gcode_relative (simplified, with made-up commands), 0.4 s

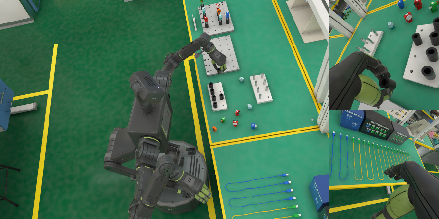R 317 -402 332, 0 0 -100, 94 -34 0, 96, tips 15 -12 123, 21 106 124, 4 106 125, -13 107 122, -28 104 102. L 344 443 101, 0 0 -100, -86 51 0, 16, tips 15 -31 124, 24 -63 125, 6 -62 125, -10 -42 56, -22 -42 51. Camera 519 -871 1750, -24 51 -83, 97 15 -19

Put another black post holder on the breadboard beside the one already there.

T1 G91 G1 X0.0 Y0.7 Z0.3
T2 G91 G1 X6.6 Y95.8 Z7.7 A0.0 B0.0 C0.0 S1.5
